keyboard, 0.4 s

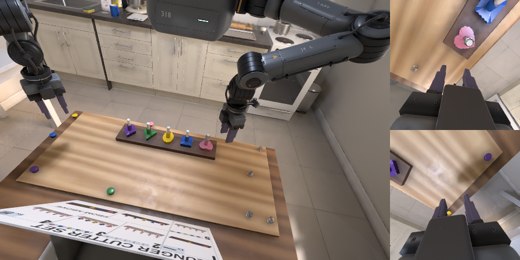R -426 446 505, 0 100 0, -76 0 -65, 42. L 183 500 515, 1 100 0, -27 0 96, 42. Base. Camera 604, 8 69 72, 99 -11 0

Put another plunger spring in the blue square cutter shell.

L> d93 f14 w8
